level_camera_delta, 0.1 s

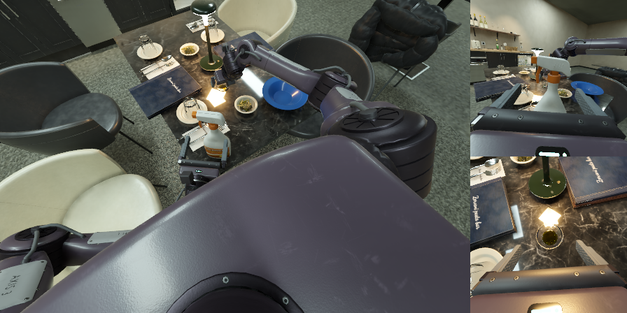R -50 565 651, -22 82 53, 92 0 39, 110. L -89 448 251, 10 0 100, 100 0 -10, 110. Camera 654, 0 91 41, 100 0 0

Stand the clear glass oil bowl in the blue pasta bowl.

R500502501 L500500500
